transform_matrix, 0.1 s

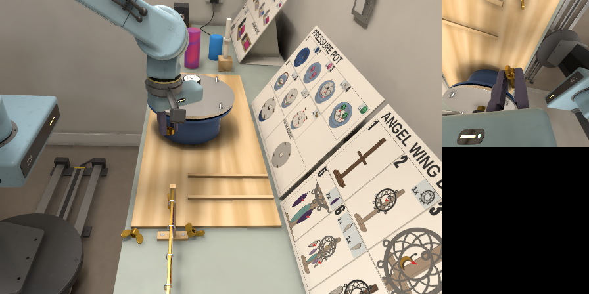R 530 -152 147, 1 0 -100, -86 -50 -1, 14. Base. Camera 565 -737 549, 11 79 -60, 99 -8 8
matrix: 0.502 -0.865 0.007 0.530 -0.865 -0.502 0.000 -0.152 0.003 -0.006 -1.000 0.147; gripper: 0.014
base: 0.000 0.000 0.000

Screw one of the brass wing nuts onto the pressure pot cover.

matrix: 0.624 -0.781 -0.002 0.527 -0.781 -0.624 0.000 -0.133 -0.001 0.001 -1.000 0.167; gripper: 0.000
